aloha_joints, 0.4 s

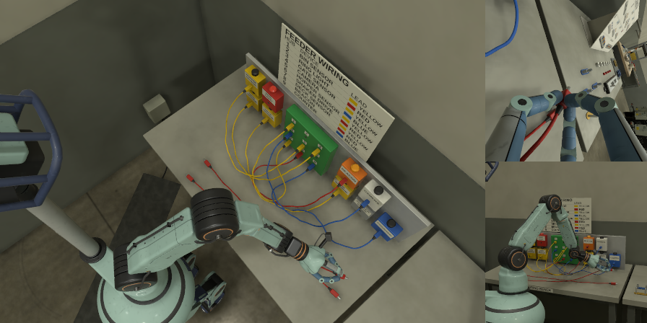R joints 39 35 119 48 -43 48, 359 -483 94, 20 -85 -49, -80 -43 42, 6, tips 0 -14 146, 5 3 142, -7 10 145. Torso joints 280. Base. Camera 96 -373 1343, 28 28 -92, 63 -78 -5
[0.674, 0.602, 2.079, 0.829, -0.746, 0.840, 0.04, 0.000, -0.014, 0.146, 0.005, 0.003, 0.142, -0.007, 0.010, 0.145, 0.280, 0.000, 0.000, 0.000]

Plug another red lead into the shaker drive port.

[0.761, 0.561, 2.132, 0.298, -0.733, 1.123, 0.00, 0.000, 0.001, 0.138, -0.005, -0.003, 0.135, 0.008, -0.005, 0.133, 0.280, 0.000, 0.000, 0.000]
